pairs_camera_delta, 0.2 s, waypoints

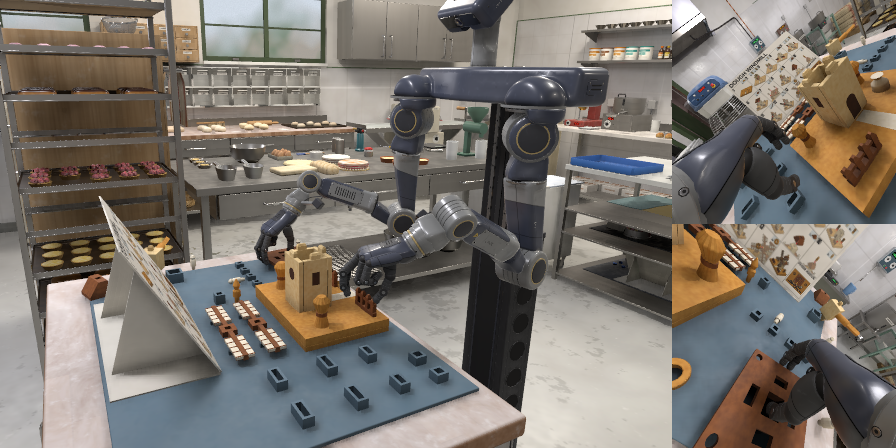R -170 96 1472, -2 96 28, -84 14 -53, 59, tips 15 10 124, 23 84 125, 6 84 125, -10 40 66, -22 39 59. L 54 139 1032, -32 91 25, 95 29 14, 48, tips 14 -15 124, 24 -78 125, 6 -78 125, -10 -40 66, -21 -39 60. Base. Camera 1448, 1 -96 -28

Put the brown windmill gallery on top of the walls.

R: position x=-1 y=+0 z=-1 grip=+1 thumb thumb_x=+0 thumb_y=+0 thumb_z=+0 index index_x=+0 index_y=+0 index_z=+0 middle middle_x=+0 middle_y=+0 middle_z=+0 ring ring_x=+0 ring_y=+0 ring_z=+0 little little_x=+0 little_y=+0 little_z=+0 | L: position x=+0 y=+0 z=+0 grip=-1 thumb thumb_x=+0 thumb_y=+0 thumb_z=+0 index index_x=+0 index_y=+0 index_z=+0 middle middle_x=+0 middle_y=+0 middle_z=+0 ring ring_x=+0 ring_y=+0 ring_z=+0 little little_x=+0 little_y=+0 little_z=+0 | base forward=+0 left=+0 turn_left=+0.0
